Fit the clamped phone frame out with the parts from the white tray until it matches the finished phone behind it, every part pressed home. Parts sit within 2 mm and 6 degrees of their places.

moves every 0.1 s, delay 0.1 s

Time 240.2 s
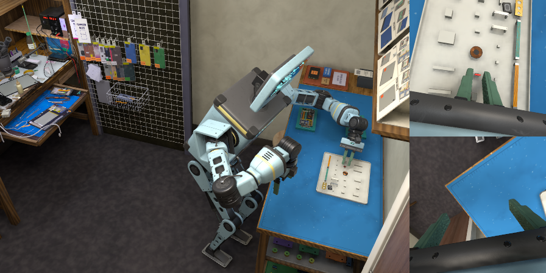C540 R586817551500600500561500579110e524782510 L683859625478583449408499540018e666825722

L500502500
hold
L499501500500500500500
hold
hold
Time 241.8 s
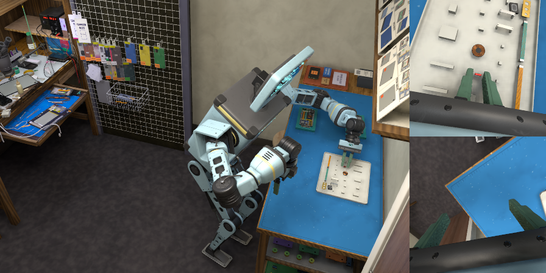C540 R586817551500600500561500579110e524782510 L683862625480582446406500534018e664826725

hold
L500500500500500500497
hold
L500500500500500500497
hold
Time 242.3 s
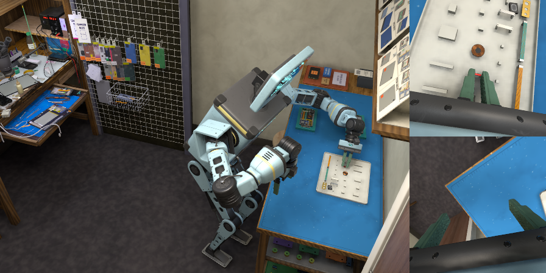C540 R586817551500600500561500579110e524782510 L683862625480582446406500535012e664826725

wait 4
L501498500
L501496500501500500500
L501496499506500497500
L500497499512501495500
L500498500515501494500
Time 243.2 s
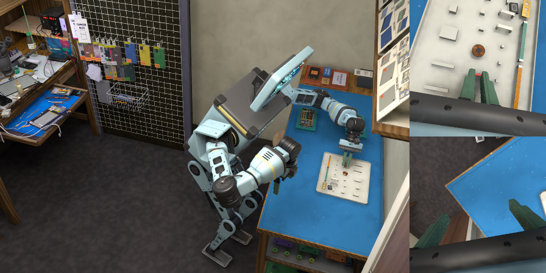C540 R586817551500600500561500579110e524782510 L683861625481584449406500534012e665825724

L500498500515500494500
L500499500515500494500
L500500500516500494500
L500500500516500494500
L500500500515500494500e508493476
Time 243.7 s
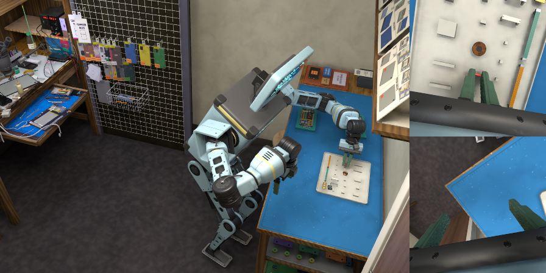C540 R586817551500600500561500579110e524782510 L683860625491596475406500535012e670823712

L500500501515500494500
L501500501515500494500
L500500500515500494500
L499501500516500494500e504491474
L500500499516500494500e505485474
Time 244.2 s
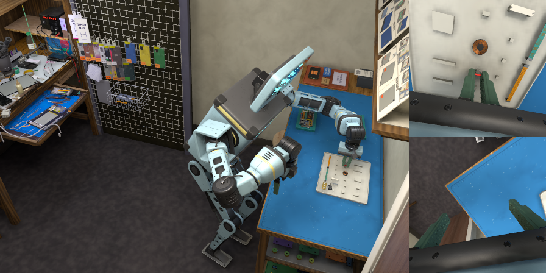C540 R586817551500600500561500579110e524782510 L683860625501600503406500535012e673820699

L500499499515500494500e504483475
L500500500515500494500e503484475
L500500500515500494500e502483474
L500501500515500494500e500485473
L500500499515500494500e499484473
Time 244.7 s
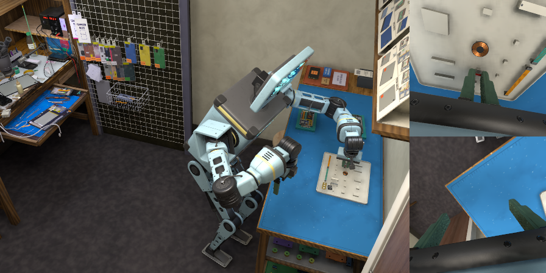C540 R586817551500600500561500579110e524782510 L683860625512594532406500535012e675812685

L499501499515500494500e498481472
L499501500514500495500e497480473
L500500500509500497500e497483482
L501501500
hold
